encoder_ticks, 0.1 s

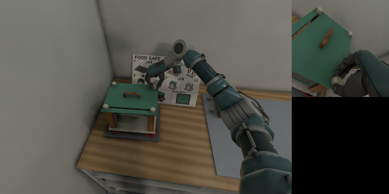R joints 59 34 -43 72 83 -80 -47, 632 -138 239, 0 0 -100, 32 95 0, 16, tips 15 30 124, 24 60 125, 6 62 126, -10 40 63, -21 39 57. Torso joints 846. Base. Head -9 48. Camera 133 -16 716, 66 -10 -74, -16 -99 0
2717,2435,1555,2872,2993,1134,1511,16,15,30,124,24,60,125,6,62,126,-10,40,63,-21,39,57,846,0,0,2048,1946,2592

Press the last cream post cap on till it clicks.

2714,2435,1554,2873,2993,1137,1510,2,15,33,124,23,58,125,6,60,125,-10,40,63,-21,39,57,846,0,0,2048,1946,2592
